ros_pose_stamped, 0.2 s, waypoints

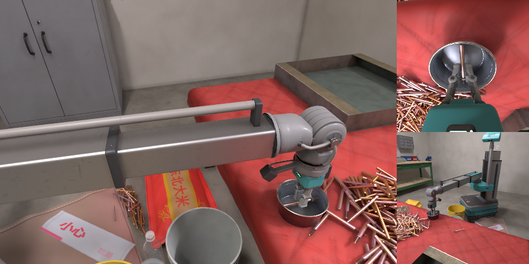R 783 660 40, 0 0 -100, -70 71 0, 7. Camera 816 193 516, -45 69 -56, 85 53 -3
pose: {position: {x: 0.7832, y: 0.6597, z: 0.0398}, orientation: {x: 0.379, y: -0.925, z: 0.000, w: 0.002}}
gripper: {position: 0.0067}

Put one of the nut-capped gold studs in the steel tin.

pose: {position: {x: 0.7830, y: 0.6598, z: 0.0233}, orientation: {x: 0.379, y: -0.925, z: -0.001, w: 0.002}}
gripper: {position: 0.0000}
